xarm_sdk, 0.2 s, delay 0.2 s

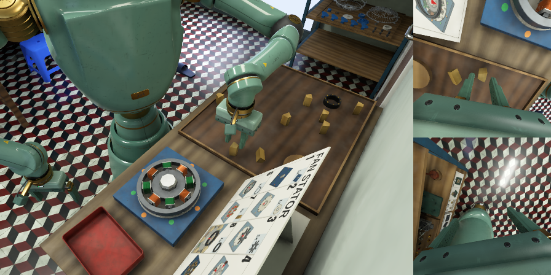R 250 -350 686, 0 0 -100, -49 -87 0, 108. L 457 170 890, 0 1 -100, -88 -48 0, 34. Base. Camera 863 -155 1491, -57 33 -75, 48 88 1
right.set_servo_cartesian([250.0, -350.4, 686.2, 179.8, -0.1, -29.5])
right.set_gripper_position(832)
left.set_servo_cartesian([456.9, 170.4, 889.9, -179.8, 0.3, -61.2])
left.set_gripper_position(263)
base.move(0.0, 0.0, 0.0)

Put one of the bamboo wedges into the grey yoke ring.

left.set_servo_cartesian([456.1, 168.9, 878.2, -179.9, 0.3, -61.2])
base.move(0.1, -0.1, 0.0)
